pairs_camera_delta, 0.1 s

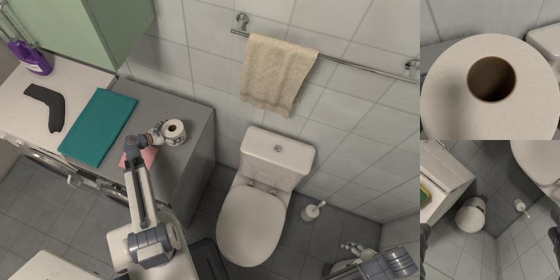R 511 431 992, 3 44 90, -38 -83 41, 126, tips 0 -75 146, 12 74 147, -12 74 147. L -174 -45 1432, 69 -27 67, 62 70 -36, 89, tips 0 55 146, 12 -50 148, -12 -52 147. Camera 2214, -3 -44 -90

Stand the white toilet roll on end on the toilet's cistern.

R: position x=-1 y=-9 z=-18 rotation rx=+0.1 ry=+0.0 rz=+0.0 | L: position x=+0 y=-9 z=-17 grip=-15 thumb thumb_x=+0 thumb_y=-14 thumb_z=+1 index index_x=+0 index_y=+1 index_z=+1 middle middle_x=+0 middle_y=+24 middle_z=-2
